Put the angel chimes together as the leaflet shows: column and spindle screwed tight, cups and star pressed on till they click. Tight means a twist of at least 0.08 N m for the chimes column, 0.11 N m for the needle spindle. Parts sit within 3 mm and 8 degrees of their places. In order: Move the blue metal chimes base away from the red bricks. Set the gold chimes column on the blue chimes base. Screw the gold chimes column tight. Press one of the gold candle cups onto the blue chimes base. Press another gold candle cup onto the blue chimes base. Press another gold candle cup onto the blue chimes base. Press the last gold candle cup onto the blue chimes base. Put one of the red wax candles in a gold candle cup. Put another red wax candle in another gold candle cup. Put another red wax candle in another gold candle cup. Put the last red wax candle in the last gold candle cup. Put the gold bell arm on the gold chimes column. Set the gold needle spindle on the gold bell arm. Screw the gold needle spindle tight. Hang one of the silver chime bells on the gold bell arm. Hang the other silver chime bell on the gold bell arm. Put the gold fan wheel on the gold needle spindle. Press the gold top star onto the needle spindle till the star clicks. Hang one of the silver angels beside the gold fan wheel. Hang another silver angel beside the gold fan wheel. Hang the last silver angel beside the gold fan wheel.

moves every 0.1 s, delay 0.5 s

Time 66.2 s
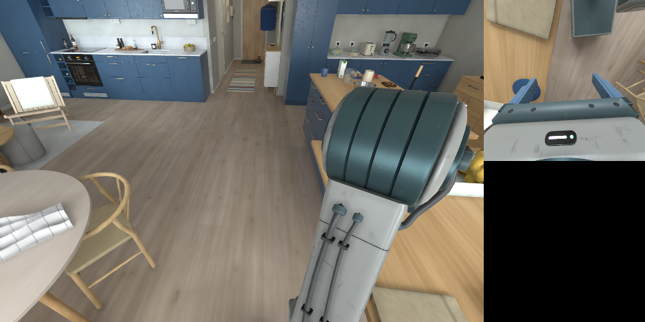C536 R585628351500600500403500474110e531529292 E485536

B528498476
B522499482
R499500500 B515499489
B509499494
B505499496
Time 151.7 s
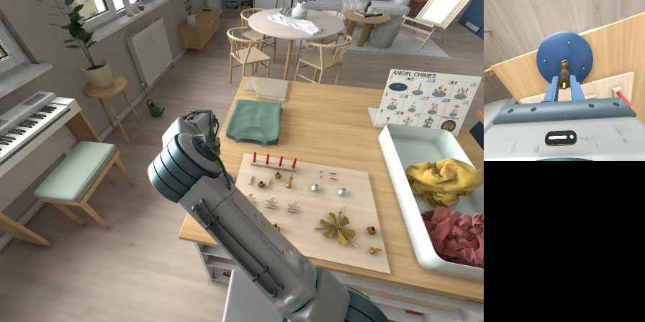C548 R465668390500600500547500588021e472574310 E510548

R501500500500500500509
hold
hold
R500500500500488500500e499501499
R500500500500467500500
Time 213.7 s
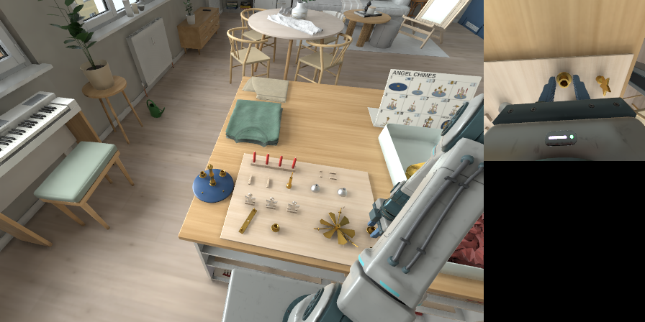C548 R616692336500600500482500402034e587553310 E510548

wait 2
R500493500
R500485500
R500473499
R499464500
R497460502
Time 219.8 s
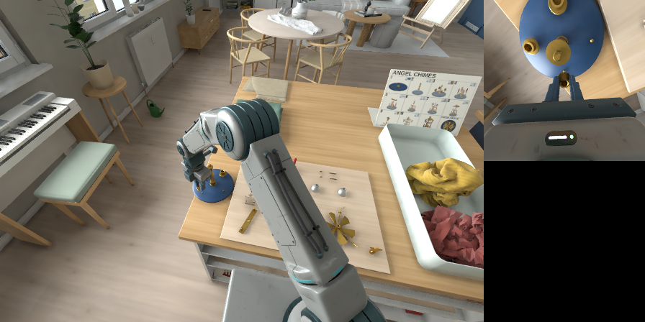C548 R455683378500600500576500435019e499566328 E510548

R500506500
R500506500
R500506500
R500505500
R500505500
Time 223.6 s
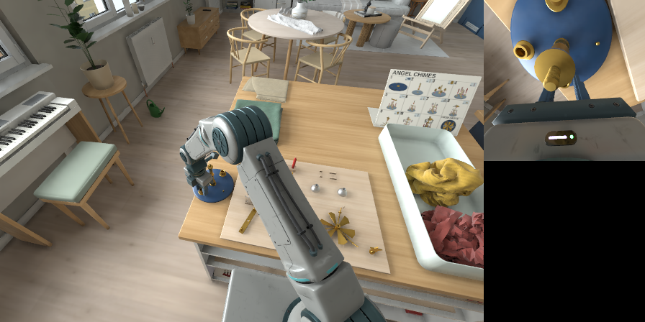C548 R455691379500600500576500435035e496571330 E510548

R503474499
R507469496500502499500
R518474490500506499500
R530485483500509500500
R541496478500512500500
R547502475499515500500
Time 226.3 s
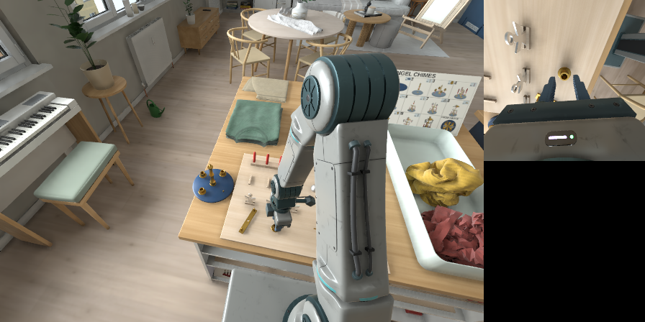C548 R527684339500600500508500400035e531541316 E510548

R501503500
R501506500
R501512500
R501516500
R500515500
R500510500
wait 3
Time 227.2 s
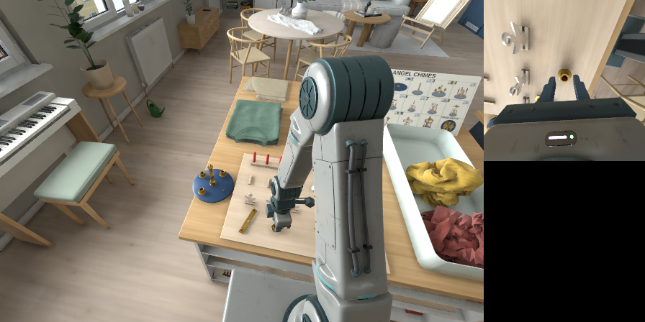C548 R528687339500600500508500400035e530543318 E510548

R500500500500500500465
hold
hold
hold
hold
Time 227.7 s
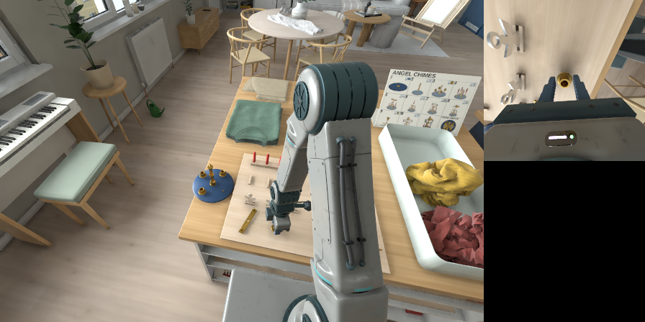C548 R528692339500600500508500400035e530546322 E510548

hold
R500493500
R500485500
R500474500
R499466501500501500500
R492465507500503500500
R484471514500507500500e490486476
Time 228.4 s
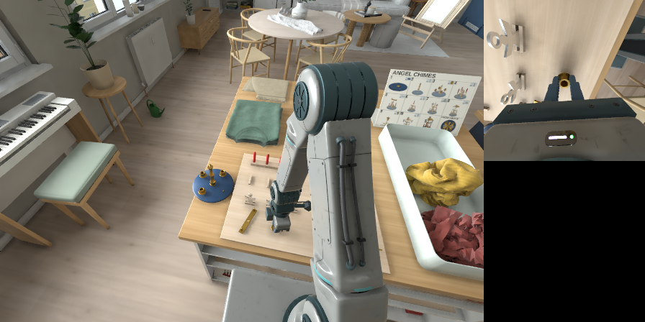C548 R528691339500600500508500400020e530546322 E510548

R473482524500511500500e480497490
R464490532500515500500
R459495535500517500500
R458496534500518500500
R458497533500518500500
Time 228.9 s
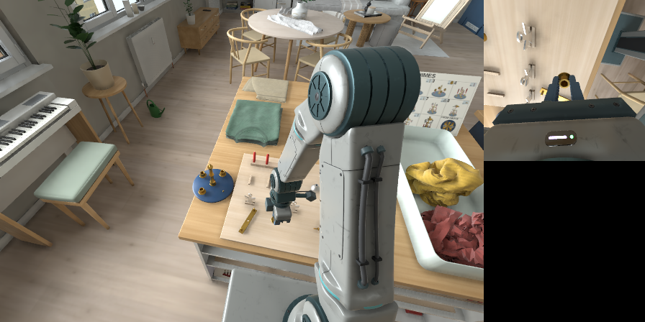C548 R525677341500600500505500400020e531537310 E510548

R458497533500518500500
R457496534500518500500
R457496535501518500500
R457497535501518500500
R459498534500518501500
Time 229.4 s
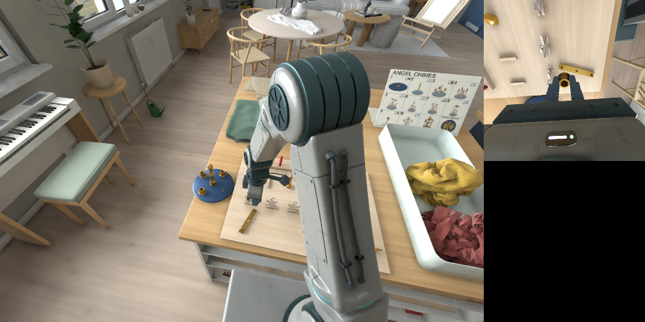C548 R506672357500600500477500403020e519539310 E510548

R466504529500515501500
R476512521501511500500e479523511
R487521511501506500500e484521510
R495525504
R500522501
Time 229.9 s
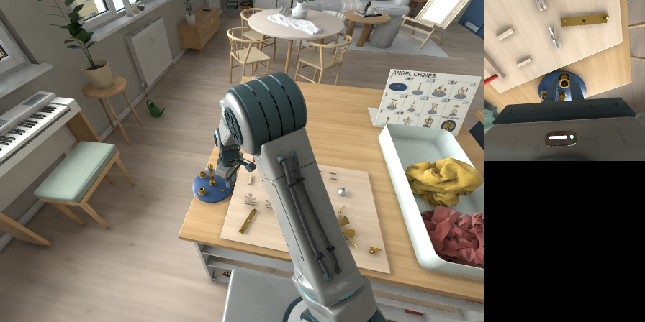C548 R484670375501600500447500415020e504548315 E510548

R500515500
R500507500
hold
hold
hold
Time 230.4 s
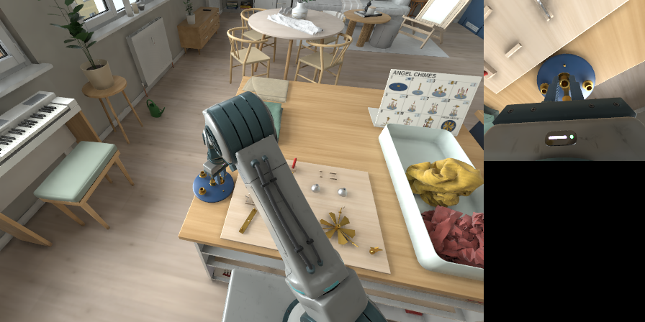C548 R475679383500600500435500424020e495560321 E510548

hold
hold
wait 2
R501500499
R502501497
R504501496
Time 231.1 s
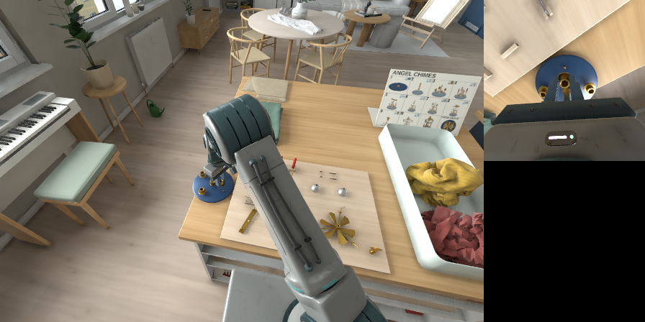C548 R475681383500600500436500424020e495562322 E510548

R504501496
R504502496
R503502496
R502503498
R501504499
R501506500
R500506500
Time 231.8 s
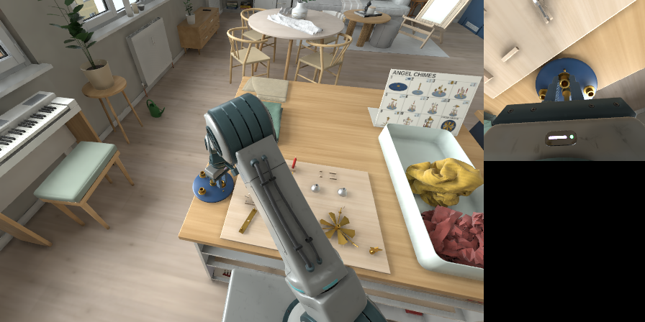C548 R476682381500600500436500424020e495561322 E510548

R500505500
R500505499
R500506499
R500506500
R500505501
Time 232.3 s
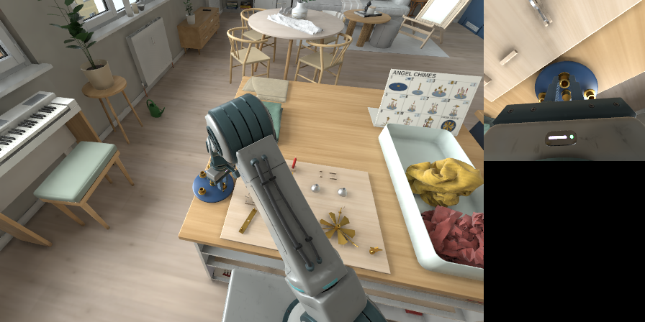C548 R477684381500600500436500424020e496561323 E510548

R501505500
R501505500
R500506500
R500506500
R500506499
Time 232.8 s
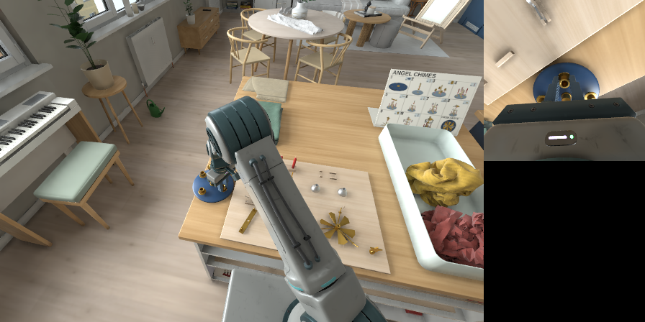C548 R477687380500600500436500424020e495563324 E510548

R500505500
R501506500
R501509500
R501511500
R501510499
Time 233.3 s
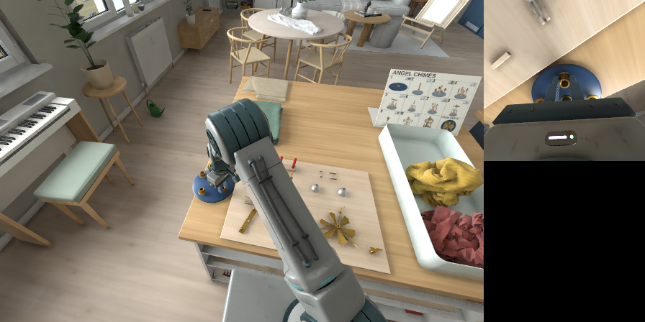C548 R477690380500600500436500424020e495565325 E510548

hold
hold
R501507499
R501503499
R501501499
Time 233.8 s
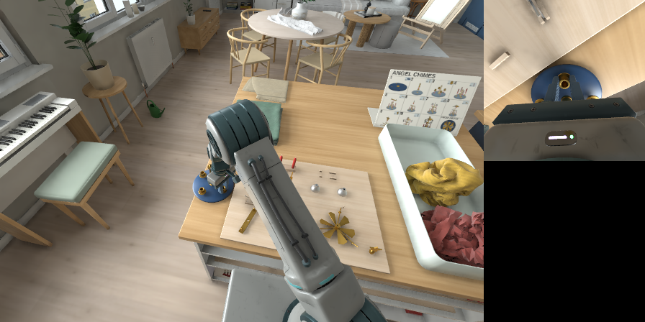C548 R477691381500600501436500423020e494566326 E510548

R501499500
R501498500
hold
hold
R500500500500500500500
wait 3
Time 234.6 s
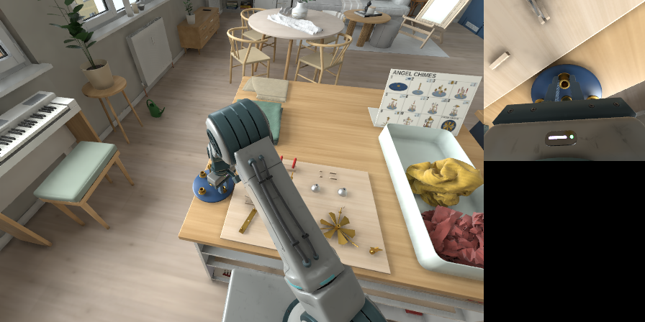C548 R477691380500600500436500423020e495566325 E510548

R500500500500500500516
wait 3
R501497500
R501491499
R501482500
R502473500
R507469502499501500492
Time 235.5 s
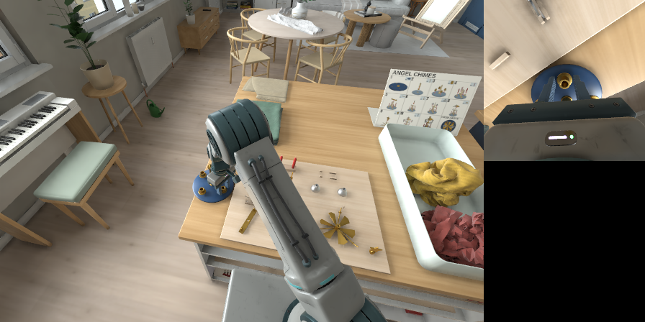C548 R477691380500600500436500423036e495566325 E510548

R516472506499502500500
R528479511500503500500
R539488516500504500500
R546493518500504500500
R549495520500504500500
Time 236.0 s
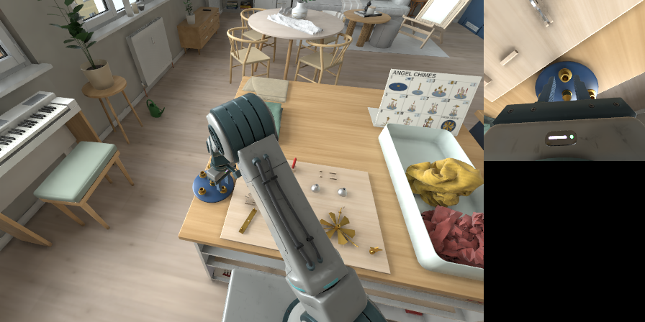C548 R478682381500600501436500424036e496561323 E510548

R549495519500505500500
R549495519500505500500e521503511
R549496519500505500500
R548496519500505500500
R549495519500505500500
